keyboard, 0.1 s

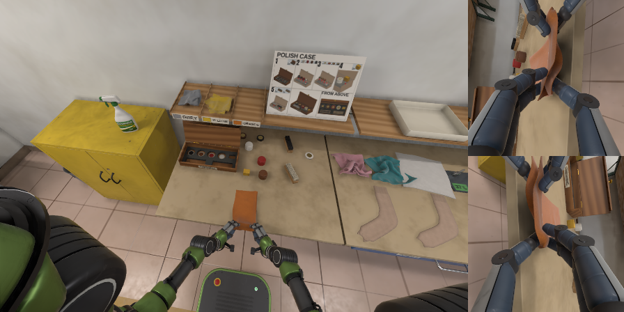R 99 961 266, -42 36 83, 6 -90 42, 0, tips 0 -10 148, 12 4 148, -12 6 148. L 9 963 278, 64 36 68, -7 90 -42, 0, tips 0 8 147, 12 -6 148, -12 -4 148. Base. Camera 1811, 0 80 60, 100 0 0

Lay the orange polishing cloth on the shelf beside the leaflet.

R> r4 L> r4
